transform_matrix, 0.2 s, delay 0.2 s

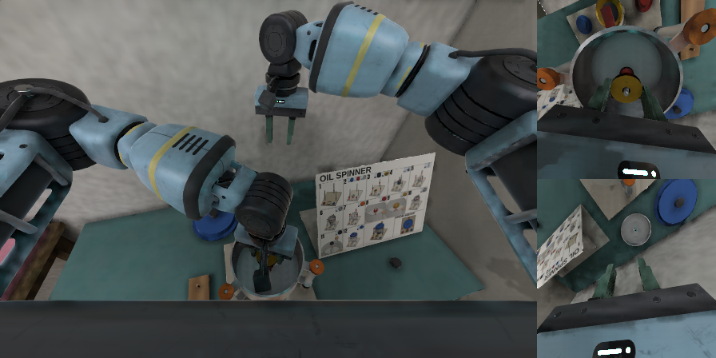R 538 -29 363, 0 0 -100, 15 99 0, 38. L 296 3 210, 0 -1 -100, 28 96 -1, 51. Base. Camera 144 0 636, 67 0 -74, 0 -100 0
right matrix: -0.989 0.147 -0.005 0.538 0.147 0.989 -0.002 -0.029 0.004 -0.002 -1.000 0.363; gripper: 0.038
left matrix: -0.960 0.280 0.004 0.296 0.280 0.960 -0.007 0.003 -0.006 -0.005 -1.000 0.210; gripper: 0.051
base: 0.000 0.000 0.000

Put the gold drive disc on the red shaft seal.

right matrix: -0.989 0.147 -0.004 0.538 0.147 0.989 -0.002 -0.029 0.004 -0.002 -1.000 0.363
left matrix: -0.960 0.280 0.004 0.295 0.280 0.960 -0.007 0.003 -0.005 -0.006 -1.000 0.207; gripper: 0.041
